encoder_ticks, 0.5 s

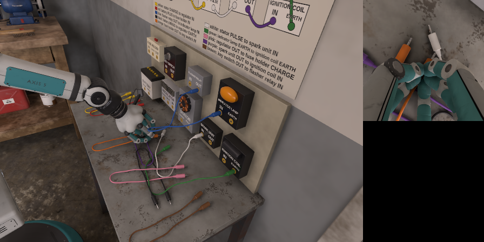R joints 20 1 116 -1 26 110, 603 -196 22, 57 -21 -79, -57 -80 -19, 7, tips 0 -10 145, 10 -3 146, 5 8 145, -8 13 145, -11 -4 145. Torso joints 347. Base. Camera 216 -711 553, 59 55 -59, 71 -70 5
2272,2058,3364,2037,2342,3299,7,0,-10,145,10,-3,146,5,8,145,-8,13,145,-11,-4,145,347,0,0,2048

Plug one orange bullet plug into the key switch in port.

2272,2053,3356,2037,2353,3300,0,0,-6,143,4,-1,142,2,3,142,-6,9,143,-5,-2,142,347,0,0,2048
